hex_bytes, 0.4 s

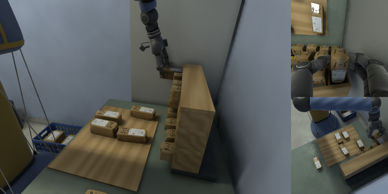R 103 254 779, 33 94 9, 20 -17 96, 46, tips 0 -35 176, 15 33 178, -15 34 178. Base. Camera 503, 1 47 88, 100 -2 0

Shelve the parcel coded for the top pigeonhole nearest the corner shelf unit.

64482B8BA8267E787FCC3800800800800800800800800800800800800
